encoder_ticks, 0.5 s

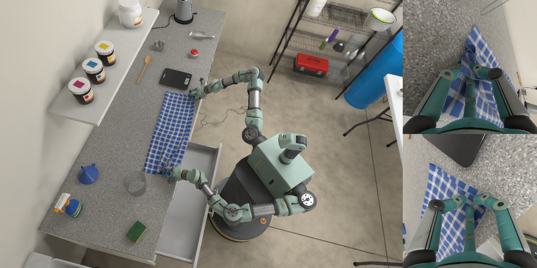R joints 55 134 -103 105 72 -9 -135, 97 -775 930, 46 -49 -74, -51 54 -67, 16, tips 0 -16 147, 14 8 147, -14 8 146. L joints 80 -18 -99 68 45 -43 -107, 534 -363 925, 50 -70 -51, 30 -41 86, 0, tips 0 8 148, 2 -3 146, -7 -2 148. Torso joints 334. Camera 765 154 2348, -34 -38 -86, -84 53 10
2677,3577,871,3240,2869,1946,517,16,0,-16,147,14,8,147,-14,8,146,2958,1847,920,2826,2557,1555,833,0,0,8,148,2,-3,146,-7,-2,148,334

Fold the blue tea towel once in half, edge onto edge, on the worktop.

2677,3577,871,3239,2869,1946,517,17,0,-16,147,14,9,147,-14,9,146,2969,1840,924,2811,2559,1568,824,46,0,-24,125,-29,17,114,31,17,112,334
